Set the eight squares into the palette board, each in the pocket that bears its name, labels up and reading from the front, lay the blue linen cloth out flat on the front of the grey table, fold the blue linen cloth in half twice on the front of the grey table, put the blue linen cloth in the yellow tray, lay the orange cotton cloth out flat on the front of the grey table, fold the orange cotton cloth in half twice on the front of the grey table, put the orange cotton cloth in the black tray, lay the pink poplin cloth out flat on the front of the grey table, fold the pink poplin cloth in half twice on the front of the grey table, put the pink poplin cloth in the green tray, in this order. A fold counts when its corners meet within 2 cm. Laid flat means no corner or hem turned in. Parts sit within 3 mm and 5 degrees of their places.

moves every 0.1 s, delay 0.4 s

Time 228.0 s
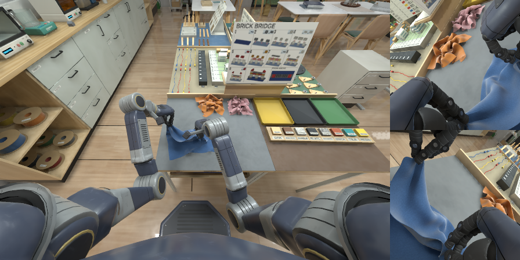C555 R507641340500600500469500595000t518542623i524554625m507552624r490543556l478541551e541631253 L467631351500600500434500425000t514457624i526453625m506450625r490457556l478458551e460624273 E500554

R511488514500491500500 L500495505
R511488515500491500500 L500495505
R511488515500491500500 L500495504
R511489514500491500500 L500496504
R510489513501491500500 L501496504
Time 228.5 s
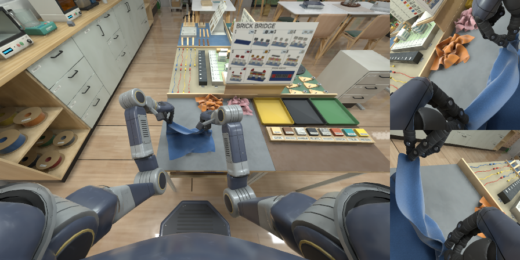C555 R514634347500600500454500589000t518542623i524554625m507551624r490543556l478541551e539628262 L467629354500600500434500425000t514457624i526453625m506450625r490457556l478458551e460622276 E500554

R509490511500492500500 L501496503
R506492508500495500500 L500497502
R504495505500497500500 L500498501
L500499500
R502499500
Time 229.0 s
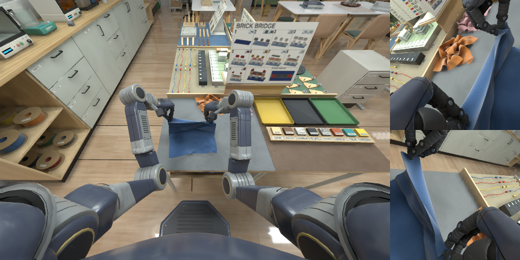C555 R520628355500600501439500579000t518542623i525554625m507551624r490543556l478541551e538623274 L467627357500600500434500425000t514457624i526453625m506450625r490457556l478458551e461620279 E500554

R501499499
hold
hold
hold
hold
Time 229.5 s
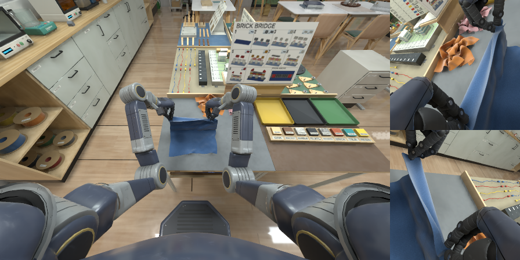C555 R521626357500600500436500577000t518542623i525555625m507551624r490543556l478541551e538621278 L467626358500600500434500425000t514457624i526453625m506450625r490457556l478458551e461620280 E500554

hold
hold
hold
hold
R501499496500499500500 L500498496
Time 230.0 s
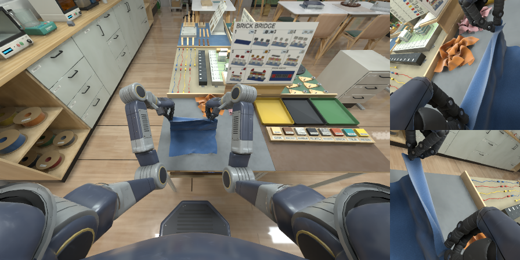C555 R521626357500600500436500577000t518542623i525555625m507551624r490543556l478541551e538621278 L467626358500600500434500425000t514457624i526453625m506450625r490457556l478458551e461620280 E500554

R502498492500498500500 L500497492
R503500488500497500500 L500497487
R503504485 L499499483
R502507484500499500500 L499503480
R501509484 L500507479
R502511483 L500510480
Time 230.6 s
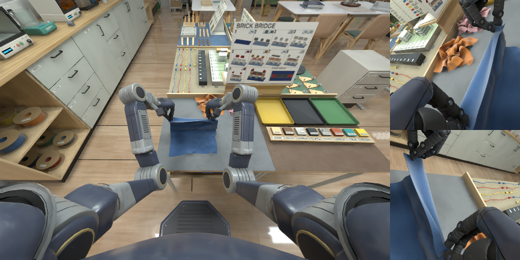C555 R522626355500600500434500575000t518542623i525555625m507551624r490543556l478541551e539621278 L467626356500600500434500425000t514457624i526453625m506450625r490457556l478458551e461620279 E500554

R502512483 L500511481
R501512484 L501511481
R501511484 L502511481
R501511484 L501512482
R501512486 L499513482
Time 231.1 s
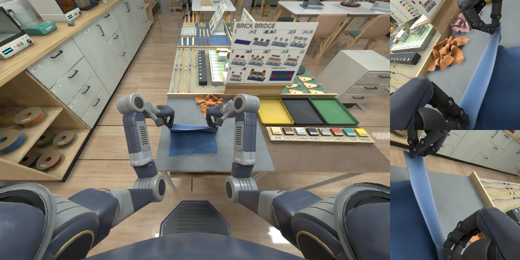C555 R522631347500600500433500574000t518542623i525555625m507551624r490543556l478541551e540625271 L468629346500600500434500425000t514457624i527452625m506450625r490457556l478458551e460625271 E500554

R501513487 L499513483
R502514487 L500514484
R502515488 L500516485
R502516489 L501517485
R502516490 L501518486
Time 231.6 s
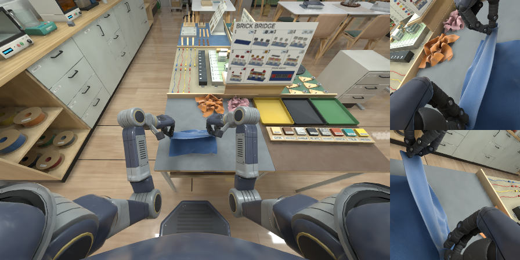C555 R522637340500600500433500574000t518542623i525555625m507551624r490543556l478541551e543629261 L468636337500600500434500425000t514457624i527452625m506450625r490457556l478458551e457629260 E500554

R501516490 L501518487
R501516491 L502518489
R501516491 L502519489
R501515490 L502517489
R500513490 L502514490
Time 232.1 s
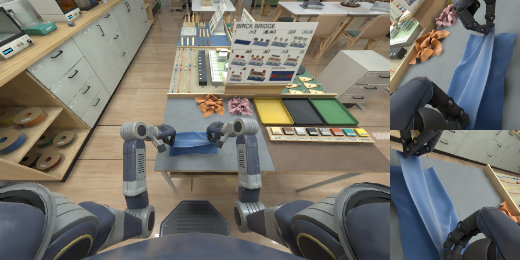C555 R523646334500600500433500574000t518542623i525555625m507551624r490543556l478541551e546632252 L469645329500600500434500425000t514457624i527452625m506450625r490457556l478458551e453632247 E500554

R500509493 L501510492
R500505496 L501507494
R500502498
hold
hold
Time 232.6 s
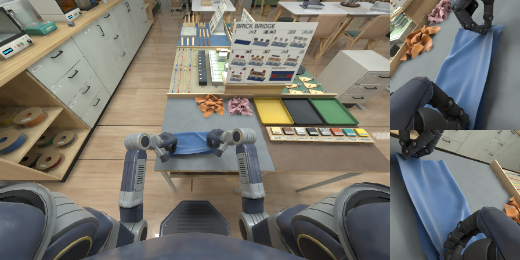C555 R523654330500600500433500574000t518542623i525554625m507551624r490543556l478541551e550633243 L470653324500600500434500425000t514457624i527452625m506450625r490457556l478458551e448633237 E500554

Rl500501500 Lm498513492
Rt499512494i498494497m498498497r500499502l500500501 Lt503483492i495505498m499505496r500501502l500501501
Rt498491500i499510500m499513501r500499504l501498506 Lt502504498i497489501m499490499r500502506l500501503
Rt497477501i500518500m499521501r500497507l501498505 Lt501520500i498479501m500481500l501503506
Rt498473502i499519500m500520502r500498507l501498506 Lt500523501i500480500m500480501l501502507
Rt499483502i500514500m500514501l500499504 Li499485499r500500502
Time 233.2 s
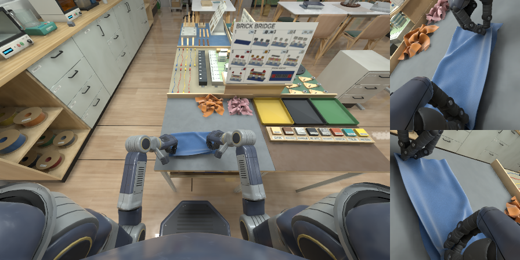C555 R523655329500600500433500574000t518542623i525554625m507552624r490543556l478542551e550633242 L470655324500600500434500425000t514457624i527452625m508450625r490458556l478458551e447632235 E500554

Ri500506500l500500502 Lt500506500i499494499m500496500r500500502
Rm500503500r500500502l500500501 Li500499500r500500502
Rr500500501 Lr500500502
Lr500500502
Lr500500502
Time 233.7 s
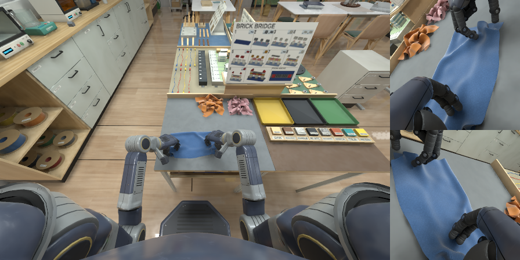C555 R523655329500600500433500574044t515517624i524576625m506576625r490540565l479539559e550633242 L470655324500600500434500425035t515478624i524428625m506428625r490459563l479461559e447632235 E500554

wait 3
L500499499
R500495499 L500495499
R500490499 L499490499
R501482499 L498482499
R503477500 L497477500
R508477502 L492477505
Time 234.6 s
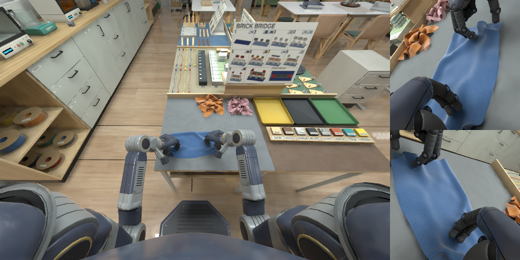C555 R523654329500600500433500574045t515517625i524577625m506577625r490540566l479539559e550633242 L470654324500600500434500425035t515479624i524428626m507428625r490460566l479461559e447632235 E500554

R515480505 L487481510
R519484507 L484485513
R521488508 L482488515
R522490508e493497517 L481488516
R522491508 L480488516e510494530
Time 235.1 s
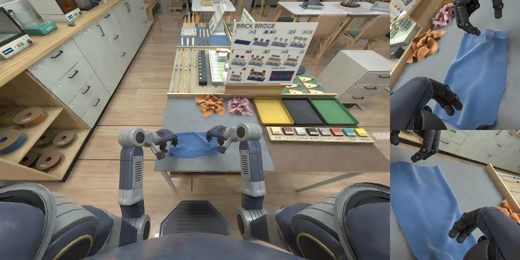C555 R526644330500600500433500574045t515517625i524577625m506577625r490540566l479539559e548632247 L467644325500600500434500425035t515479624i524428626m507428625r490460566l479461559e450633241 E500554

R521491507 L481489514
R520491507 L485491512
R515493505 L489494508
R510496503 L493496505
R505498501
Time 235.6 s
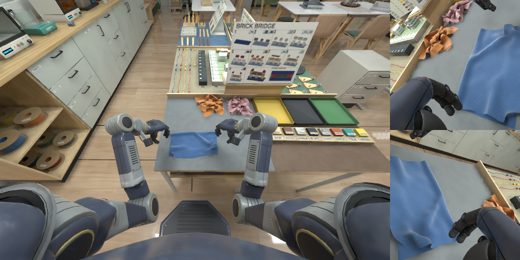C555 R537638335500600500433500574045t515517625i524577625m506577625r490540566l479539559e545631256 L457638334500600500434500425035t515479624i524428626m507428625r490460566l479461559e455631256 E500554

hold
hold
R496501499501502500500t500501500m500499500
R493503499501505500500
R490506498500509500500
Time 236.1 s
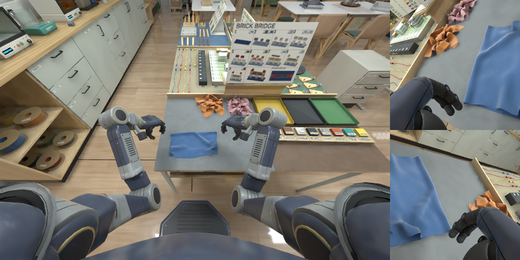C555 R544636337500600500433500574045t515517625i524577625m506577625r490540566l479539559e545629261 L453635337500600500434500425035t515479624i524428626m507428625r490460566l479461559e456629263 E500554

R487509498500512500500
R483511498500514500500
R481511498500514500500
R482511497501514500500
R483512497501515500500
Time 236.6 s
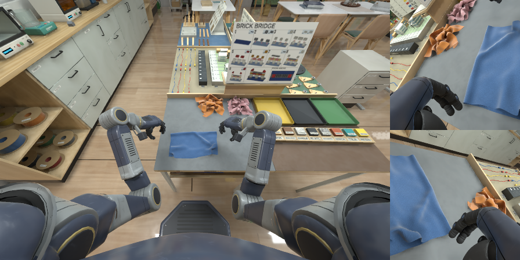C555 R540638337500600500441500581044t515517625i524577625m506576625r490540566l479539559e545630258 L453635337500600500434500425035t515479624i524428626m507428625r490460566l479461559e456629263 E500554

R483512497500515500500
R483512497500514500500
R486514496501512500500
R490516496501509500500
R495519497
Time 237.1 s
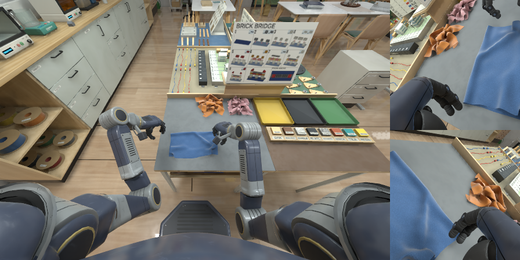C555 R530645336500600501465499594044t515517625i524577625m506576625r490540566l479539559e547632247 L453635337500600500434500425035t515479624i524428626m507428625r490460566l479461559e456629263 E500554

R498519498
R500515499
R501509500
R501504500
R501502499
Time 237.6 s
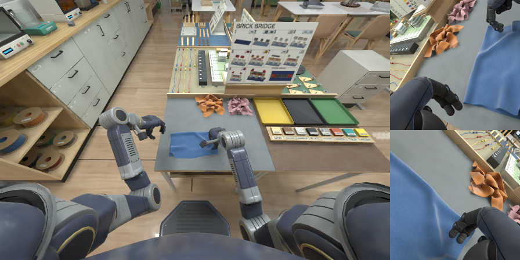C555 R525654335500600501480499598044t515517625i524577625m506576625r490540566l479539559e550633241 L453635337500600500434500425035t515479624i524428626m507428625r490460566l479461559e456629263 E500554

hold
hold
R501502496t500493499i500506500m500507500
R502502494t500492499
R502502495t500491499m500505500
Rt500493500
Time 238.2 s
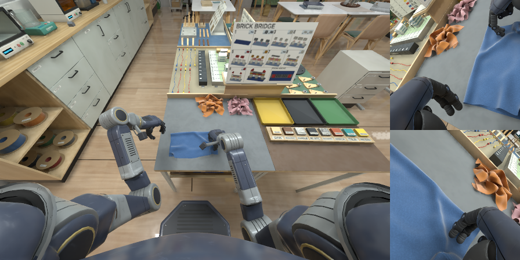C555 R525657335500600501480499598045t515517625i524577625m506576625r490540566l479539559e551633239 L453635338500600500434500425035t515479624i524428626m507428625r490460566l479461559e456629263 E500554

Rt500494500
Rm500502500
Rt500495500i500502500m500504500
R501501496t500490500i500507500m500509500
R502501493t500490500m500510500
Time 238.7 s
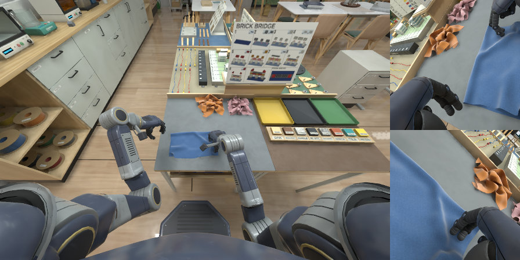C555 R525657334500600501480499598058t515509624i524582625m506582625r490540566l479539559e552633238 L453635338500600500434500425035t515479624i524428626m507428625r490460566l479461559e456629263 E500554

R501501494t500492500m500508500
hold
Ri500499500
Rt501508501i500496500m500497500
Rt501516501i499493500m500492500r500500497l500501498
R501495499t501524500i499490500m500489500l501500497
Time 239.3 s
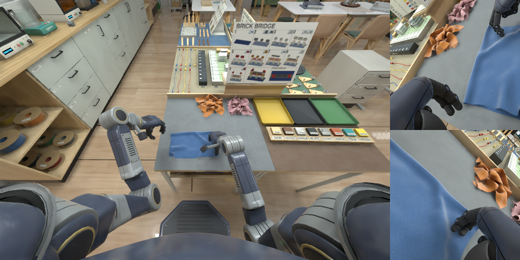C555 R525657332500600501480499598076t514499624i524589625m506592625r490540566l479539559e553633237 L453635338500600500434500425035t515479624i524428626m507428625r490460566l479461559e456629263 E500554

R500486499t501519499m500491500r500500497l501500497
R502478501i500493500m500493500r500500497l501500497
R506475501t500484500i501511500m500507500r500500502l500500502
R512475503500499501500i501512500r500500502l500500502
R519479504500497500500r500500502
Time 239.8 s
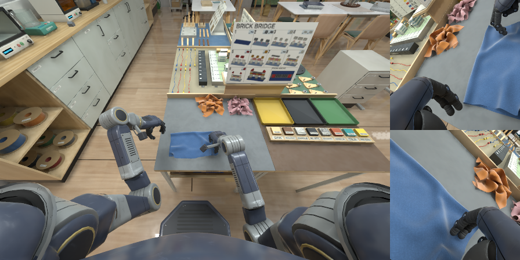C555 R525656332500600501480499598049t515518625i523580625m506583625r490540563l479539557e553633237 L453635338500600500434500425035t515479624i524428626m507428625r490460566l479461559e456629263 E500554

R522483505500496500500r500500502l500500502
R523484505500497500500
R523483505499497500500
R523483506499496500500
R521486506500497500500
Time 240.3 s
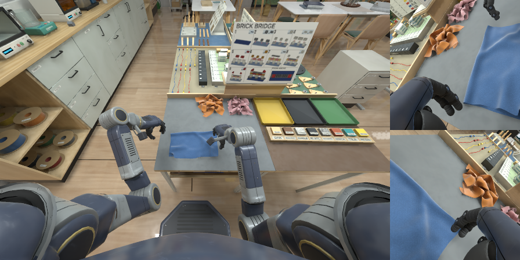C555 R532644334500600501477499597069t515505624i524589625m506589625r490540564l479539558e549633243 L453635338500600500434500425035t515479624i524428626m507428625r490460566l479461559e456629263 E500554

R517490504500498500500
R510494502
R504498501
hold
R500499499
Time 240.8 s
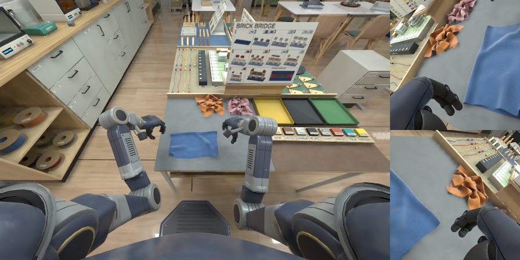C555 R544636337499600501472499596070t515504624i524589625m506589625r490540566l479539560e546631252 L453635337500600500434500425035t515479624i524428626m507428625r490460566l479461559e456629263 E500554

Li500503499m500501500
R502499498 L502500500500501500500t500495500i500507499m500505500
R505499498500501500500 L505502500500504500500i500506500
R510499496500503500500 L509504499500507500500i500504500m500505500
R514498495500504500500 L513506499500510500500t500496500i500504500m500505500
R517497493500505500500 L516508499500513500500i500505500m500505500
R518496493500505500500 L517509499500514500500t500496500i500505500m500505500
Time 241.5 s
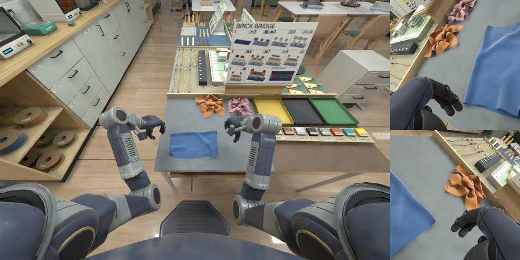C555 R546635338500600500471500596070t515504624i524589625m506589625r490540566l479539560e546631255 L453636338500600500434500425032t515477624i524432625m507430625r490460566l479461559e456629263 E500554

R518496493500505500500 L518509499500514499500t500496500i500505500m500505500
R518497493500505500500 L519509498500514499500t500496500i500505500m500505500
R518497493500505499500 L519509498501514500500t500496500m500504500
R518496493500505499500 L518508499501514500500t500496500
R518496493500505500500 L517508500500514499500t500496500
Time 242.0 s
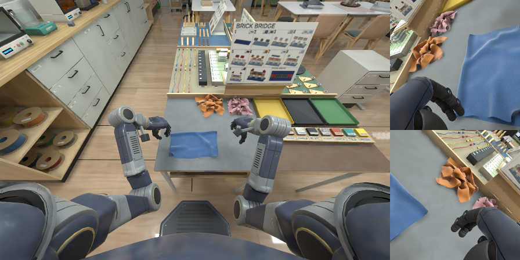C555 R553633335499600500479500598070t515504624i524589625m506589625r490540566l479539560e546631254 L460639337500600500420499440017t515471624i524439625m507438625r490460566l479461559e456629264 E500554

R519497494500506500500 L516508500500514499500t500499500i499501500m500501500
R519497494500506500500 L514511499500512500500t500494498i499504499m499504498r500500499l500500499
R518496492500505500500 L512515498500510500500t500499500i499500500m500501500r499500500l500500501
R516496492500505500500 L508519498500506500500t500495499i500502499m500502499r500500499l500499500
R515497493500505500500 L504522499t501491497i499504498m500504498r500500497l500499498
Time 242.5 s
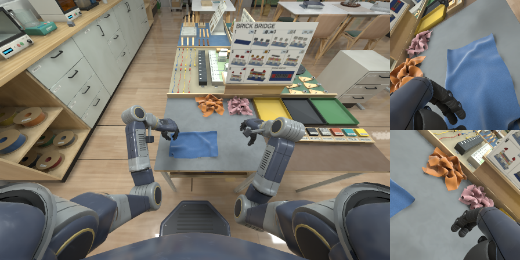C555 R563632332500600500488500599070t515504624i524589625m506589625r490540566l479539560e547631254 L471644337500600500407500464006t515465624i524444625m507444625r490460566l479461559e457628265 E500554

R512497495500503500500 L501519499t500501501i501498501m500498501r500500501l501500500
R509498496500502500500e497499506 L500513498l500501501
R506499498 L500507499r500500502
Li500499500m500499500
hold
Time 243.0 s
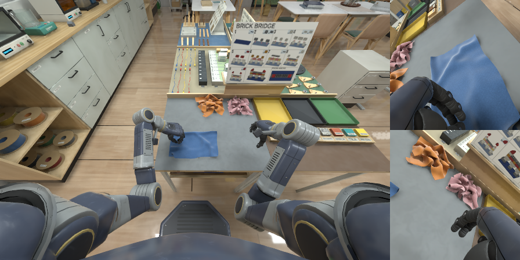C555 R573630328500600500498500600070t515504624i524589625m506589625r490540566l479539560e548631254 L476654337500600500402500478000t516458623i523448624m506447624r490460564l479460559e456628264 E500554

Lt499501500
hold
Li500498500
L498501499m500499501
L496501499
L493501499t499502501
L489501499t500502501i500499501
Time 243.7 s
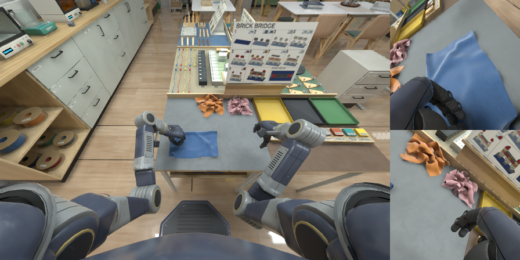C555 R576630328499600500500500600070t515504624i524589625m506589625r490540566l479539560e547631256 L476657337500600500402500478002t515462624i524445625m506445625r490460566l478461559e456629263 E500554

L487501499500500500500
L485501499
L484502499t500503500
L485502499
L485501499i501500500
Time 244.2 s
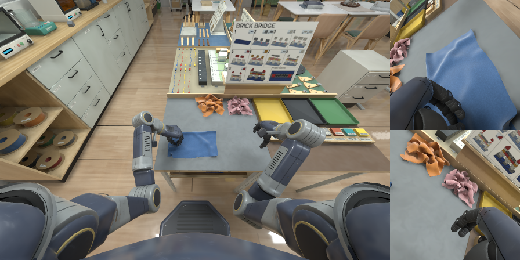C555 R576630328499600500500500600070t515504624i524589625m506589625r490540566l479539560e547631256 L473657337501600500402501478002t515461624i524443625m506444625r490460566l478461559e456629263 E500554

L484501499
L485501499i500501500
L484502499t500501501
L483502499
L482502498
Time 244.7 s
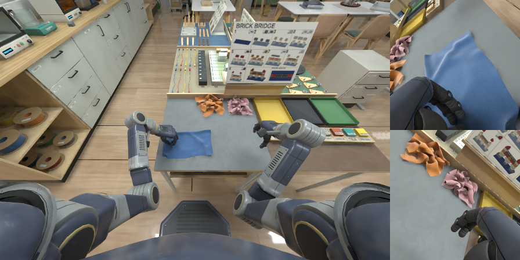C555 R576630328499600500500500600070t515504624i524589625m506589625r490540566l479539560e547631256 L466657337501600500402501478004t515463624i524444626m506444626r490460566l478461559e454628265 E500554

L483502498t500501500
L485502498
L487502499
L490502499
L493502499m500500499
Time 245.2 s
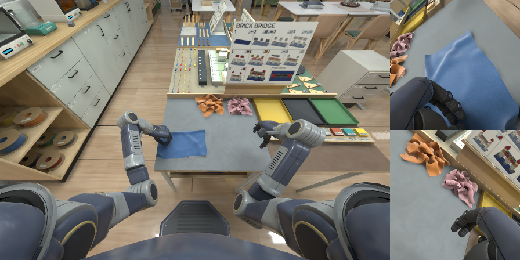C555 R576630328499600500500500600070t515504624i524589625m506589625r490540566l479539560e547631256 L458657337501600500402501478003t515462625i524444626m506444626r490460566l478461559e452628266 E500554

hold
hold
Li500500499
L498500499e503498502
L498492500m500500501
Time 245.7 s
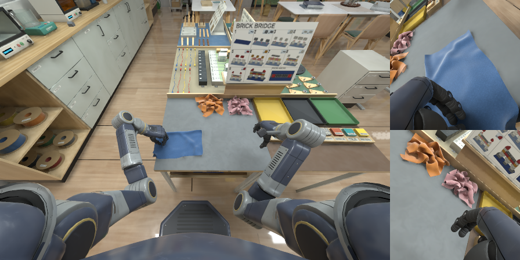C555 R576630328499600500500500600070t515504624i524589625m506589625r490540566l479539560e547631256 L453657337501600500402501478003t515463624i524444626m506444625r490460566l478461559e451628268 E500554

L498482500t501501501
L498479500t501497499m500501500
L498482500t500499500i500500501
L498489500
hold
hold
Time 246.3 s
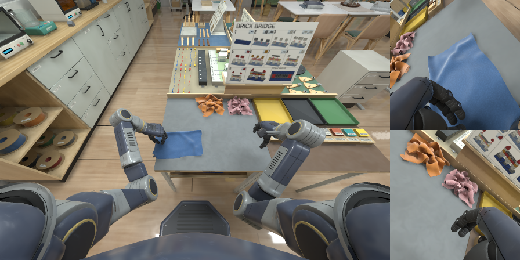C555 R576630328500600500500500600070t515504624i524589625m506589625r490540566l479539560e547631256 L452652337500600500402500478004t515463625i524444625m506444626r490460566l478461559e452627269 E500554

Lm500499500
hold
L499500498501501498500t500509500i500491500m500491501
L496499498502501496500t500517500i500486500m500483500
L491499498504502493500t500519500i500481500m500481500
L486500498506503490500m500488500
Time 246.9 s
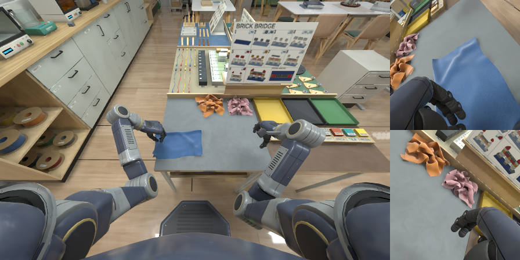C554 R574634332500600500499500600070t515504624i524589625m506589625r490540566l479539560e546635260 L450653341500600500403500477003t515462625i524444626m506444625r490460566l478461559e450630275 E500554

L484500498507503488500
L484500498508503487500
L484500499508504487500
L483501499508504487500e480500501
L484501499508504487500e473501496
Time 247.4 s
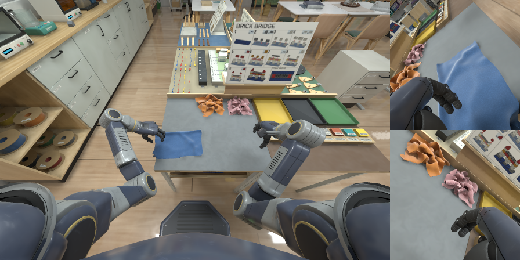C554 R574634332499600500499500600070t515504624i524589625m506589625r490540566l479539560e546635260 L446653340513599507403514482043t515482625i524424626m506424625r490460566l478461559e449630275 E500554

L485502497508504487500e473500494
L487502498508503486500e476499496
L488505498506503486500e478498498
L490508498504502485500e480497500
L493511498502500484500
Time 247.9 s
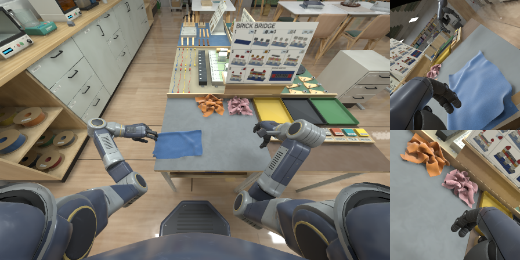C555 R576630328499600500500500600070t515504624i524589625m506589625r490540566l479539560e547631256 L440649337538590519409540493045t515483625i524423626m506423625r490460566l478461559e442626271 E500554

L496512498500500485500e485494503
L498512498500500487500
L499509499500499490500
L500506499500500493500e491496503
L500503499500500497500
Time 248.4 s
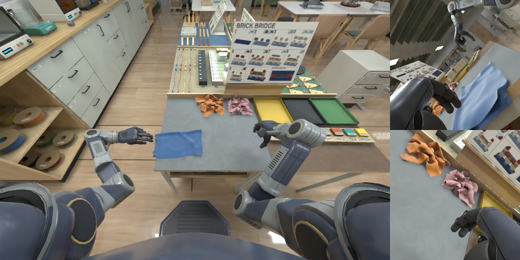C555 R576629328500600500500500600070t515504624i524589625m506589625r490540566l479539560e547631256 L435652337563574525424565500045t515483625i524423626m506423625r490460566l478461559e431624271 E500554

hold
L500500499500500500500
hold
L501499499
hold
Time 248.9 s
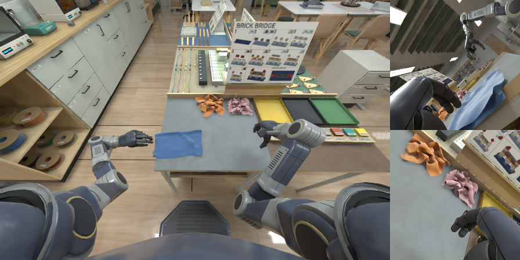C555 R576629328500600500500500600070t515504624i524589625m506589625r490540566l479539560e547631256 L435656337573564525434575500045t515483625i524423626m506423625r490460566l478461559e425622272 E500554

Lt500499500i500501500m500501500
L502501499t500503500i500497500m500497500
L504504499
L509506499
L514507498
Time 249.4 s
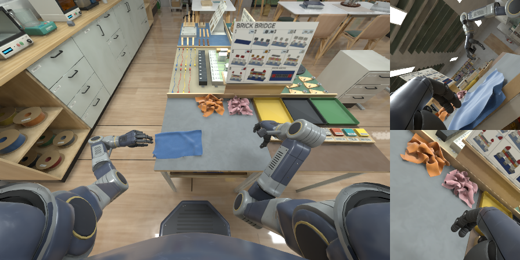C555 R576629328500600500500500600070t515504624i524589625m506589625r490540566l479539560e547631256 L435656337573564524434575500045t515483625i524423626m506423625r490460566l478461559e425622272 E500554

L517506498
L519504499
L519502500
L518500500
L514500499
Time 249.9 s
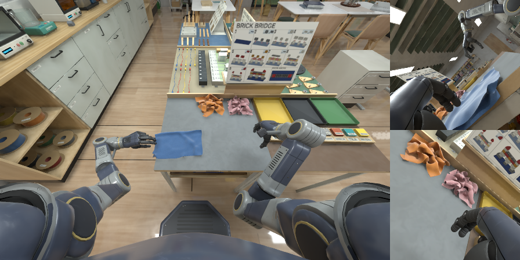C555 R576629328500600500500500600070t515504624i524589625m506589625r490540566l479539560e547631256 L440659336573564524434575500050t515486625i524421626m506421626r490460566l478461559e427623271 E500554

L510500499
L506499500
hold
hold
hold
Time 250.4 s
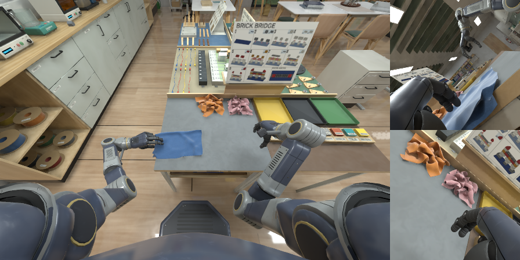C555 R576629328500600500500500600070t515504624i524589625m506589625r490540566l479539560e547631256 L449660336572564524434575500050t515486625i524421626m506420626r490460566l478461559e433626268 E500554

L501499499
L503499499
L504498499
L503495500
L502492500
L501491499
L501490499
